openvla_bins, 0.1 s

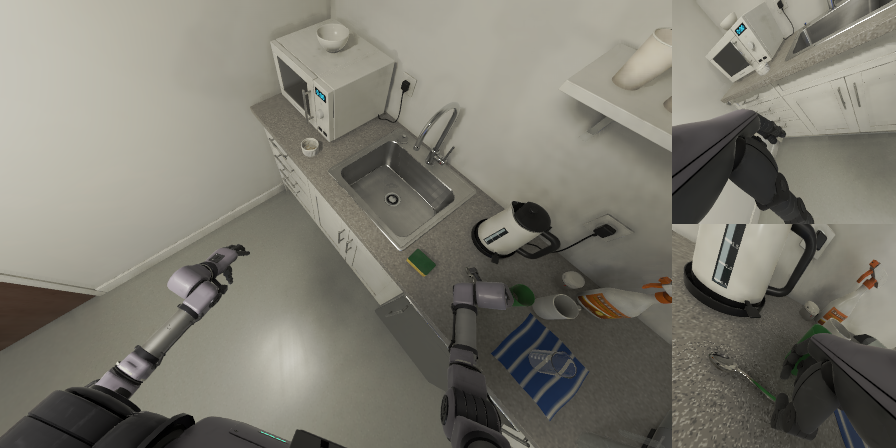R 542 257 825, 0 43 90, 99 -15 7, 9, tips 16 30 109, 22 63 110, 5 43 74, -11 40 66, -27 38 60. L -367 158 839, 0 43 90, -29 86 -41, 96, tips 15 12 123, 26 -105 124, 5 -106 125, -16 -106 122, -40 -102 103. Base. Camera 899, 0 -43 -90

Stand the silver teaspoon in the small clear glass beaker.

129 131 136 128 128 128 24 128 128 128 128 128 128 128 128 128 128 128 128 128 128 128 128 128 128 128 128 128 255 128 128 128 128 128 128 128 128 128 128 128 128 128 128 128 128 128 128
